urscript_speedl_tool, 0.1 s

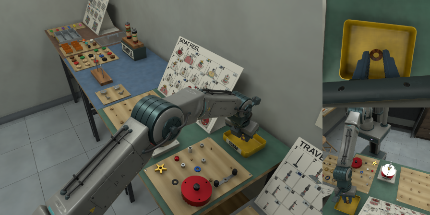R 285 695 699, 29 92 27, 68 0 -73, 23. Camera 731, -3 61 79, 100 5 0

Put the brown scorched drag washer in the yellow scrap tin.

speedl(in_tool([-0.022, 0.002, 0.049, -0.07, -0.10, -0.02]), a=5)
rq_move(224)
